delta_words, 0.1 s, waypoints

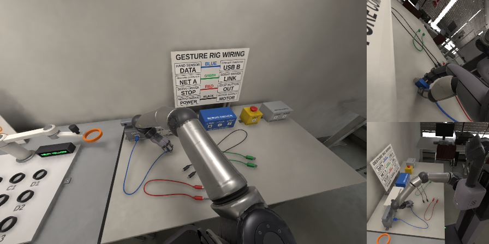R -80 544 370, 23 97 0, 80 -19 -57, 11, tips 13 28 104, 20 52 105, 5 52 105, -8 34 55. Base. Camera 558, 0 69 72, 100 0 0

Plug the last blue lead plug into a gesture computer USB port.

R right 0 open 2t500497501i500501500m500497500r500500500 B501500500
